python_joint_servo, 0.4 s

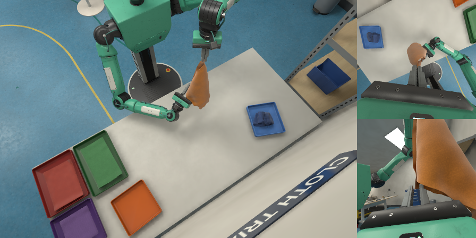R joints 41 17 -43 82 -26 68 93, 564 40 1032, -31 83 47, 94 35 0, 17. L joints 125 18 -88 70 115 -105 22, 611 63 1321, 12 -8 -99, -57 -82 0, 2. Torso joints 595. Base. Camera 1022 -309 2015, -31 17 -94, 52 85 -1
right.servo_j([0.710, 0.288, -0.759, 1.428, -0.458, 1.192, 1.618])
right.gripper.move(0.017)
left.servo_j([2.181, 0.318, -1.531, 1.216, 2.003, -1.836, 0.388])
left.gripper.move(0.002)
torso.move(0.595)
base.move(0.000, 0.000, 0.000)

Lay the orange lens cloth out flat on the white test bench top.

right.servo_j([0.711, 0.288, -0.759, 1.429, -0.457, 1.190, 1.620])
right.gripper.move(0.000)
left.servo_j([2.181, 0.318, -1.531, 1.216, 2.003, -1.836, 0.390])
left.gripper.move(0.000)
